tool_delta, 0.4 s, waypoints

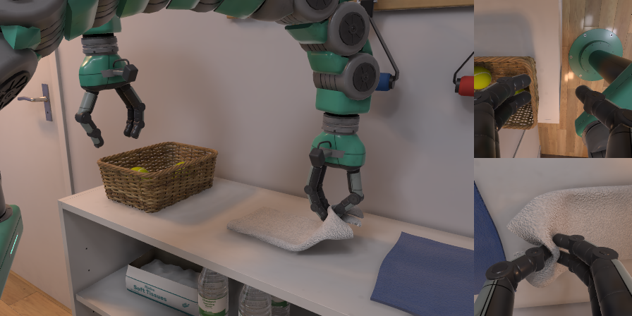R 173 270 609, -1 100 1, -79 -1 62, 0, tips 0 -7 144, 12 8 146, -12 8 146. L -230 149 686, 6 100 7, -63 9 -77, 54, tips 0 36 145, 12 -34 147, -12 -35 146. Camera 1200, 0 27 96, 100 -1 0

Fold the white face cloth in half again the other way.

R500545475501501500500t500529480i500475486m500476486 L500500500500500500501t500500500i500500500m500500500
